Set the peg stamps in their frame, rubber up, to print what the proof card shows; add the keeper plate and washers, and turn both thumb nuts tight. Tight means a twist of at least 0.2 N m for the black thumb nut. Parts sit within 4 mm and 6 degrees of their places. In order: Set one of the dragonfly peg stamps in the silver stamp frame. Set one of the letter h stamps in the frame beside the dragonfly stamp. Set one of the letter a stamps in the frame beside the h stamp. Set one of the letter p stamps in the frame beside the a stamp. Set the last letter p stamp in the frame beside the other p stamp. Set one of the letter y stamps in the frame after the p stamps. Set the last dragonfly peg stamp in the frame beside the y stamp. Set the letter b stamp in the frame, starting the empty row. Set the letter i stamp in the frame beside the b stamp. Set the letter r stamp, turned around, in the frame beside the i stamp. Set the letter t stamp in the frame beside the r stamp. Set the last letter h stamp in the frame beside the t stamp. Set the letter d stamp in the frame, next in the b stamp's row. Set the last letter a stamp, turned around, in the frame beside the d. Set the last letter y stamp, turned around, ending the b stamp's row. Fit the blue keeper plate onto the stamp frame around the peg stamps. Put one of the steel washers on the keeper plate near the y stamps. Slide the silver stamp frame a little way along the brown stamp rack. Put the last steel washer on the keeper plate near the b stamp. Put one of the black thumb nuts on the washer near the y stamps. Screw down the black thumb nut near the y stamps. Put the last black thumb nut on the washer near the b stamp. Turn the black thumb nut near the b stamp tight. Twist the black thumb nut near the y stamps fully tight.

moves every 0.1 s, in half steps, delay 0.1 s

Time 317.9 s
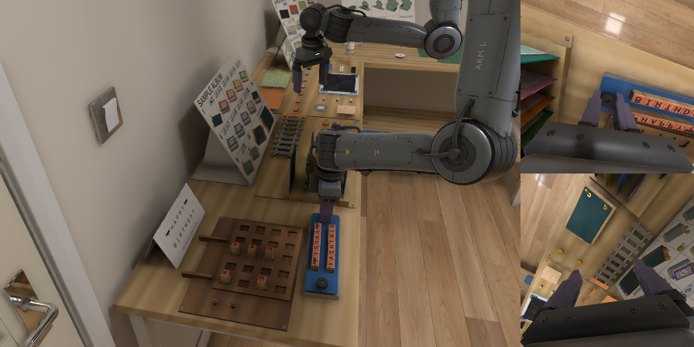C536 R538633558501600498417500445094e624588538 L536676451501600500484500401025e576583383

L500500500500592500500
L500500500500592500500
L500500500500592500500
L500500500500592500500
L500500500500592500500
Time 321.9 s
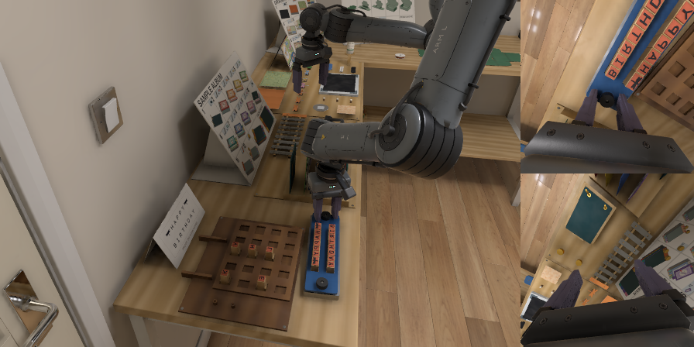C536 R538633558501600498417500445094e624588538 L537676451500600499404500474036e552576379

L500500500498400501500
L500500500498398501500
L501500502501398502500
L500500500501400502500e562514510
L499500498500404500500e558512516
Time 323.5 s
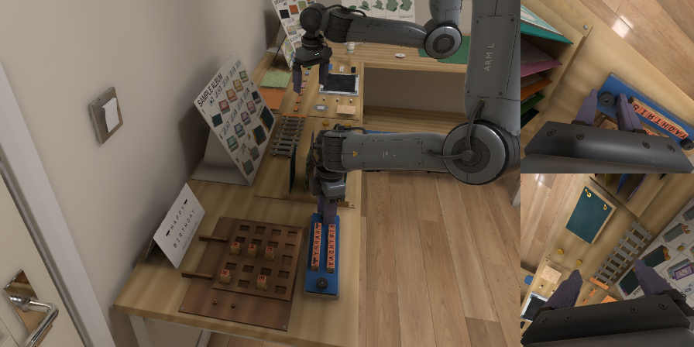C536 R538633558501600498417500445094e624588538 L536676451501600500523499403036e582584385

hold
hold
L500500500500504500500
L500500500500520500500
L500500500500542500500
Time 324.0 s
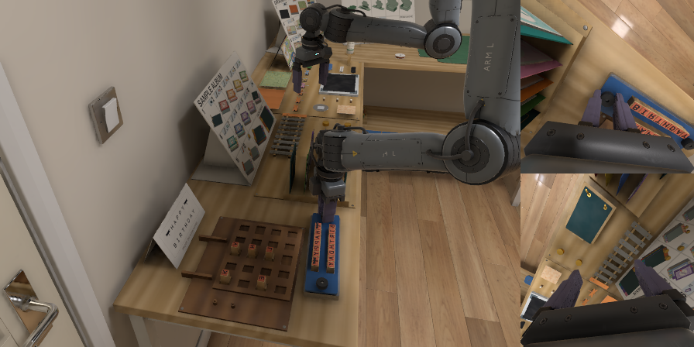C536 R538633558501600498417500445094e624588538 L536676451501600500520499402024e581584385

L500500500500566500500
L501500502500584500500
L501500502500590500500e433484484
L501500502500592500500
L500500500500592500500
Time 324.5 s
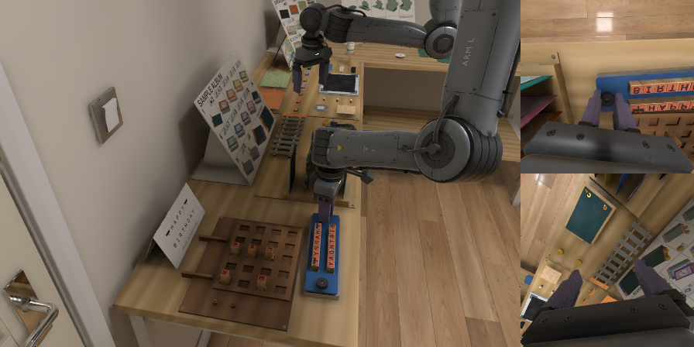C536 R538633558501600498417500445094e624588538 L536676451500600499451499413024e569581381

L500500500500592500500
L500500500500592500500
L500500500500592500500
L500500500500592500500
L500500500500592500500
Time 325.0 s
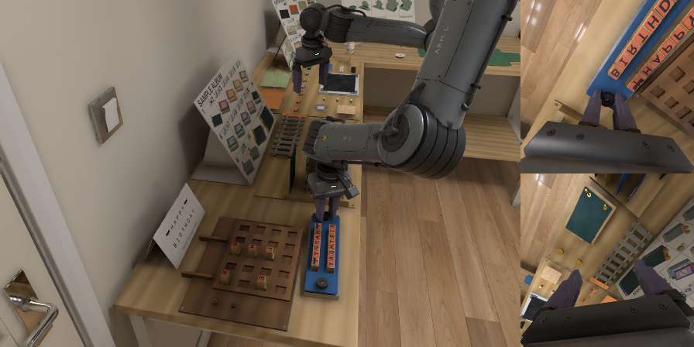C536 R538633558501600498417500445094e624588538 L537676451499600499401499484024e553576379

L498500501499592498500
L498500501500592500500
L498500501500592500500
L500500500500592500500e453478512
L500500500500590500500
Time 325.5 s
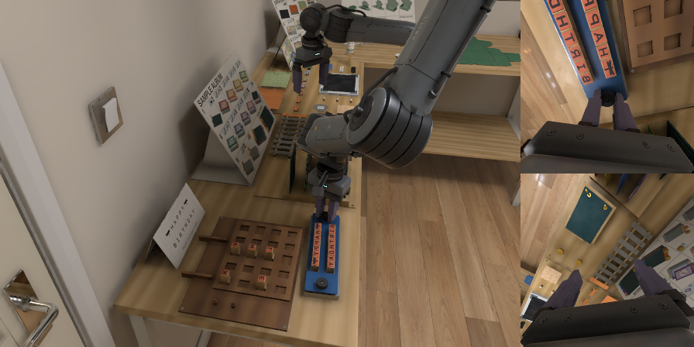C536 R538633558501600498417500445094e624588538 L537676451499600500426500567024e541571381

L500500500500592500500
L500500500500592500500
L500500500500592500500
L500500500500592500500
L500500500500588500500
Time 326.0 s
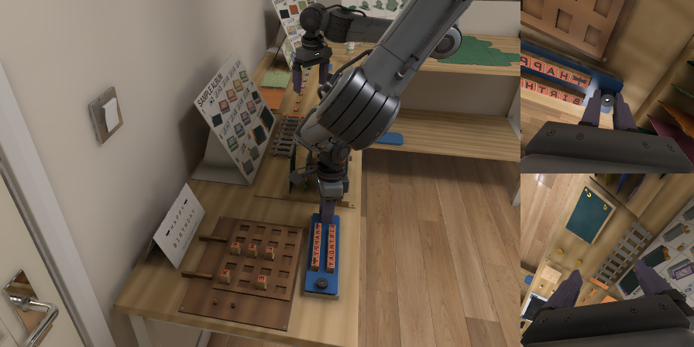C536 R538633558501600498417500445094e624588538 L537676450500600501505499600024e530565385

L500500500500572500500
L500500500500552500515
L500500500498528501512
hold
hold
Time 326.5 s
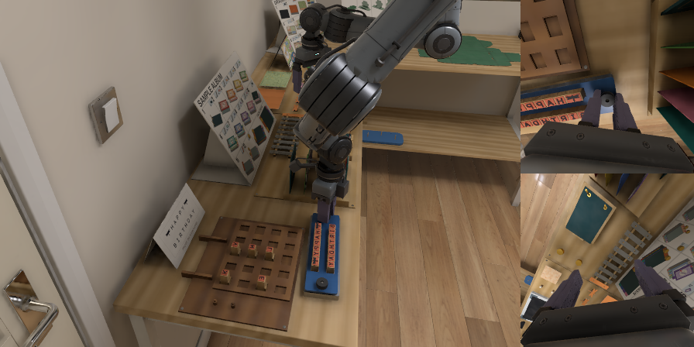C536 R538633558501600498417500445094e624588538 L537677450500600500553500585025e524561389

hold
L500500500
hold
hold
L500500500500496500500
L500500500500478500500
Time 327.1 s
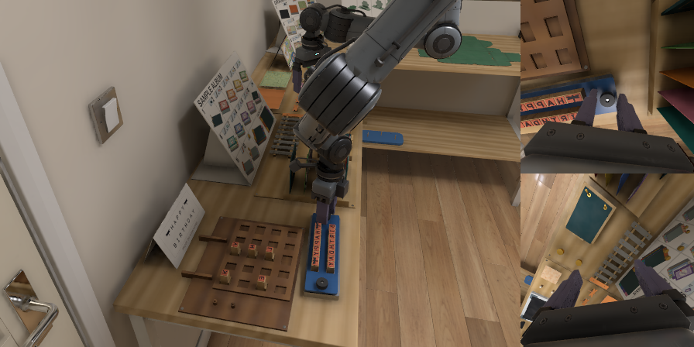C536 R538633558501600498417500445094e624588538 L537676450500600500552500585036e524561389

L500502500500456500500e512506491
L498502501501430502500
L498500501501408502500
L502500499500400500500
L502500499500398500500
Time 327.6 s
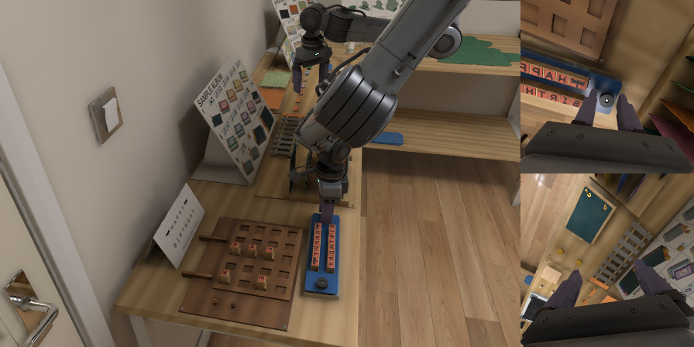C536 R538633558501600498417500445094e624588538 L537677450499600500493500600036e529564386

L500500500500398500500
L501500502500400500500
L499502503500398500500
L500502500500398500500e539520489
L500500500500400500500
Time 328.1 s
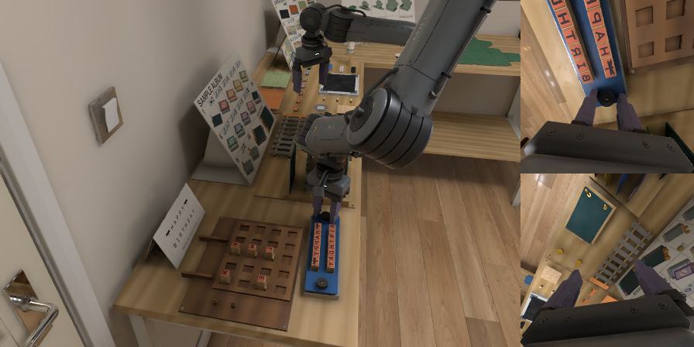C536 R538633558501600498417500445094e624588538 L537677451500600499413500549036e542571382

L500498500501400502500
L502500499500398500500
L502500499500398500500
L499500503500398500500
L500500500500398500500
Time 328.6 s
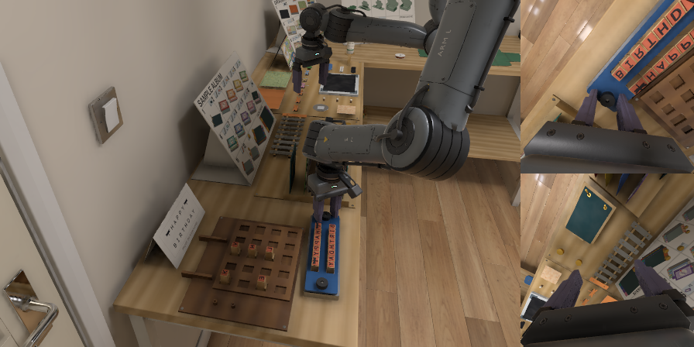C536 R538633558501600498417499445094e624588538 L537677451500600499411500455036e555577380

L500500500500400500500
L500500500498400501500
L500500500498398501500e561514512
L500500500501402502500
L500500500501422502500
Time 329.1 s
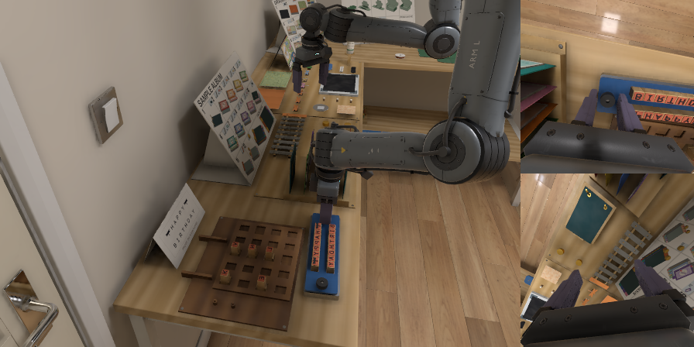C536 R538633558501600498417500445094e624588538 L536677451501600499488500401036e573582382

L503500501500444500500
L500500500500470500500
hold
hold
hold
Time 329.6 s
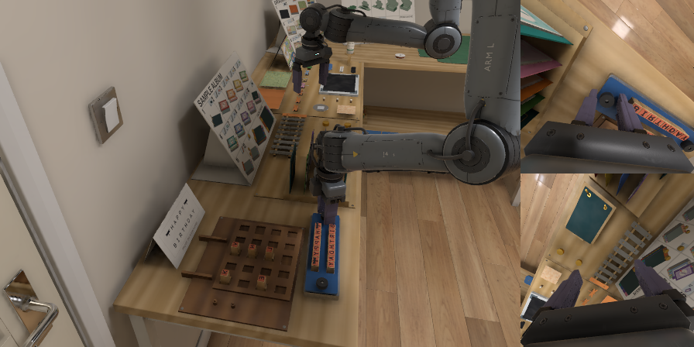C536 R538633558501600498417500445094e624588538 L536677451501600500523500403036e582584385

L500500500500500500464
hold
hold
L501500502
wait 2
L500500500500504500500
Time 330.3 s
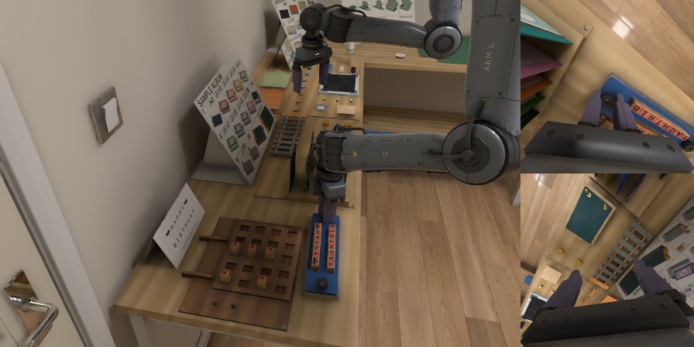C536 R538633558501600498417500445094e624588538 L536677451501600500523500403025e582584385

L500500500500520500500
L498500501500542500500
L498500501500566500500
L499500503500584500500e437488482
L499500503500592500500e431484483
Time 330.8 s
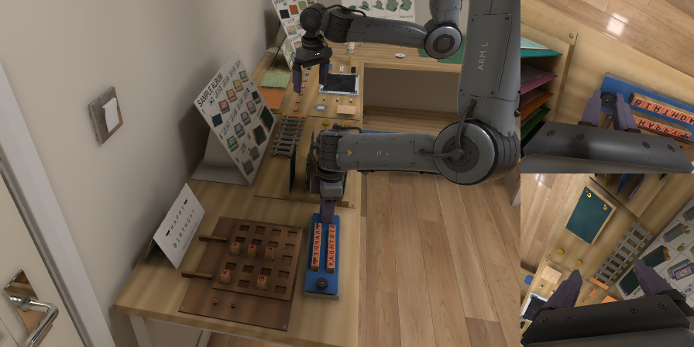C536 R538633558501600498417500445094e624588538 L536677451501600500493500400025e576583383

L499500503500592500500e435482487
L499500503500592500500
L499500503500594500500
L499500503501594502500
L499500503500594500500
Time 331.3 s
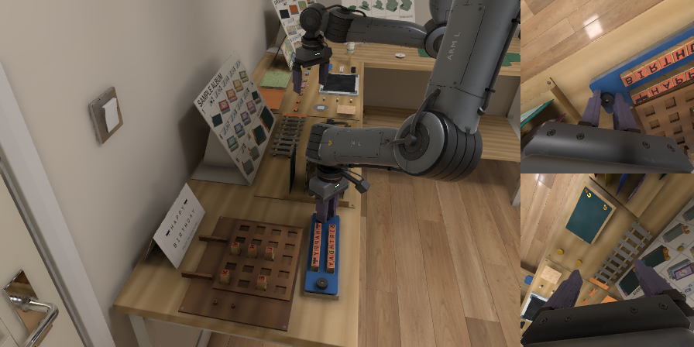C536 R538633558501600498417500445094e624588538 L537677451501600499418500442025e559578380

L499500503500592500500
L499500503500592500500
L499500503500592500500
L499500503500592500500
L499500503502592499500
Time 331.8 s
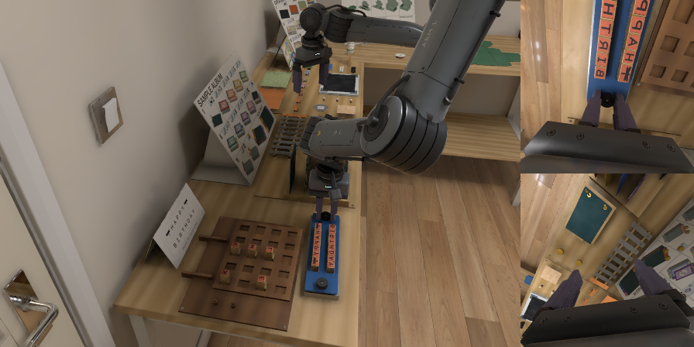C536 R538633558501600498417500445094e624588538 L537677451500600499404500528025e545573381

L499500503502592499500
L501500502500592500500e454478514
L501498502500594500500
L501498502500594500500
L501498502500592500500
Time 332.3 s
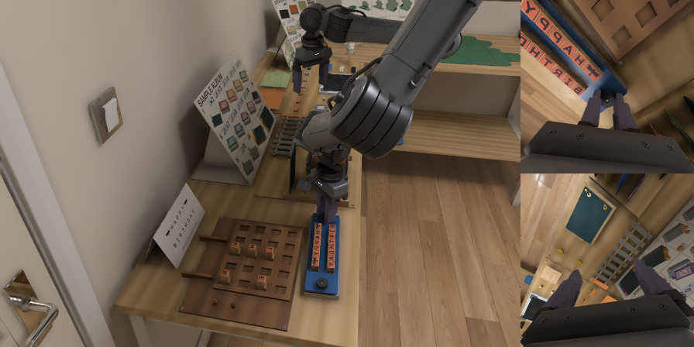C536 R538633558501600498417500445094e624588538 L537677450499600500462500592025e534567384

L501498502500592500500
L501498502500588500500
L501498502500572500500
L500498500500552500514
L500498500500528500511
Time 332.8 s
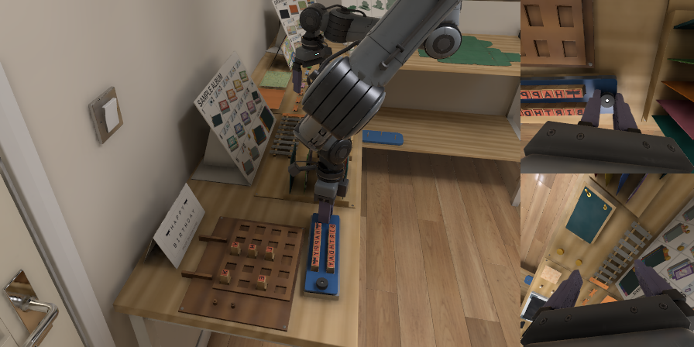C536 R538633558501600498417500445094e624588538 L537677450499600500542500591025e525562389

hold
hold
hold
hold
L500502500500496500500
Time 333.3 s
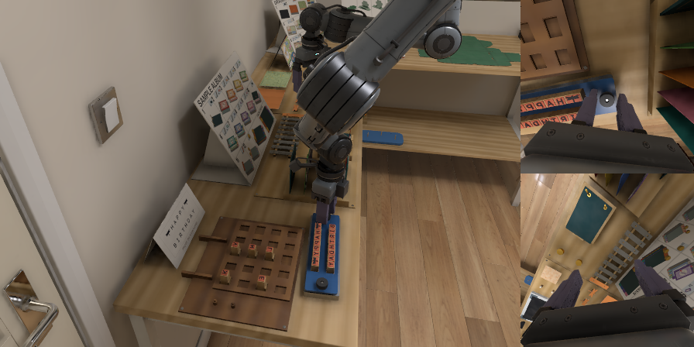C536 R538633558501600498417500445094e624588538 L537677450500600501553500585036e524561390

L500502500500478500500
L500500500500454500500
L502500499500428500500
L500500500500408500500e531518481
L500500500500400500500e534520482
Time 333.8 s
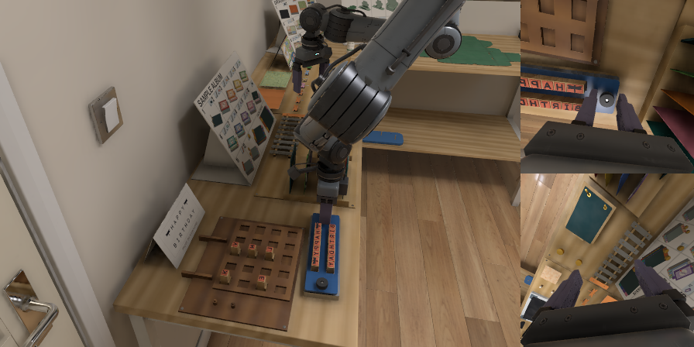C536 R538633558501600498417500445094e624588538 L537677450500600500512500599036e527563387

L498500501500400500500e538522483
L502502499500398500500e541522484
L500502500500398500500
L500500500500398500500
L500500500500398500500
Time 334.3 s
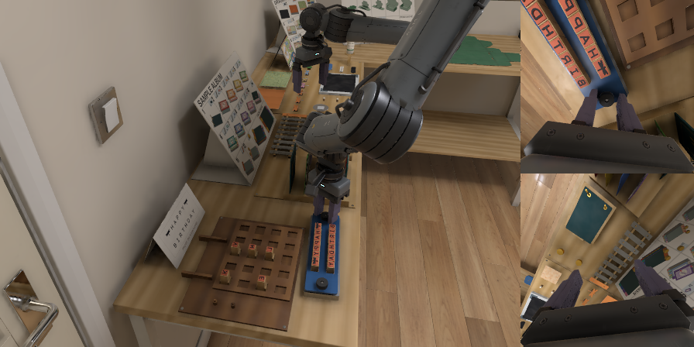C536 R538633558501600498417500445094e624588538 L537677451500600500424500565036e538569382

L500500500498400501500
L500500500498400501500
L501500502501398502500
L500500500501398502500
L500500500500400500500
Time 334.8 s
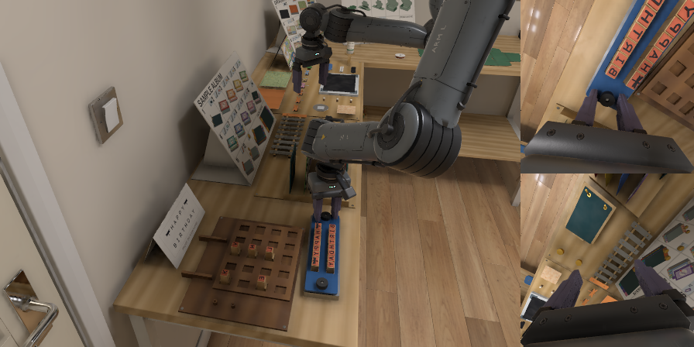C536 R538633558501600498417500445094e624588538 L537677451500600499404500473036e552575380

L499500503500400500500e551520503
L501500502500398500500e554518506
L500500500500398500500
L500500500500398500500
L500500500500402500500
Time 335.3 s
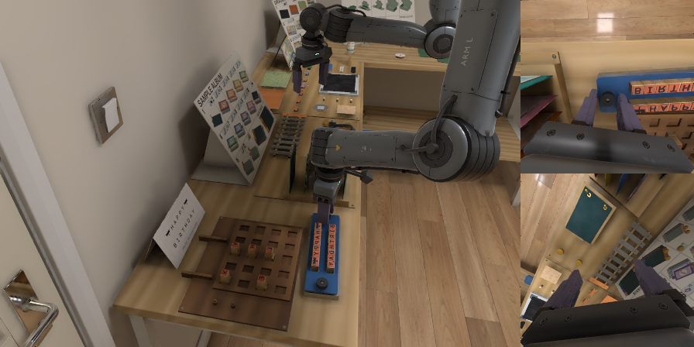C536 R538633558501600498417500445094e624588538 L536677451501600499469500405036e568581381

L500500500501422502500
L499500498499444503500
L497500499498470501500
L500500500500492500500
hold
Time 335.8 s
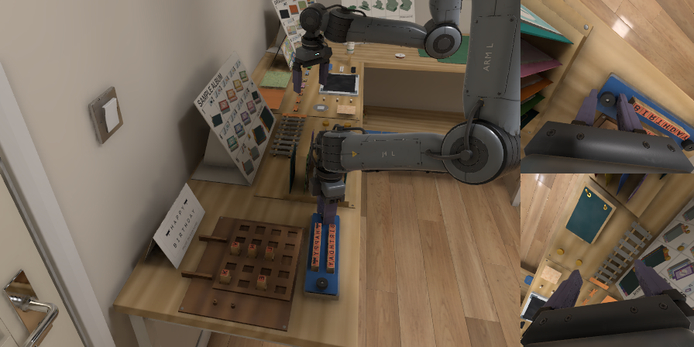C536 R538633558501600498417500445094e624588538 L536677451501600500524499403036e581584385

hold
L499500503500500500495
hold
L500500500
hold
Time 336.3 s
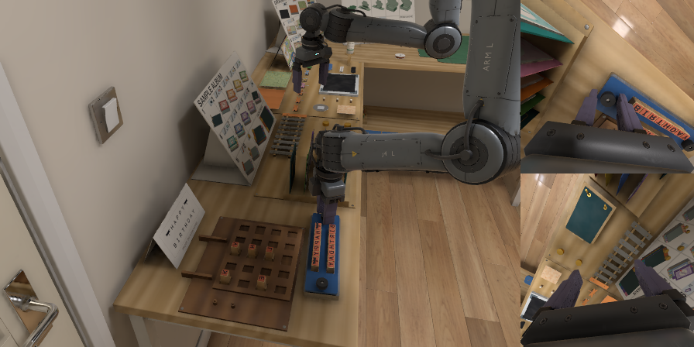C536 R538633558501600498417500445094e624588538 L536677451501600500523499403036e581584385

L500500500500502500495
L500500500
L500500500500500500495
hold
L500500500500502500500
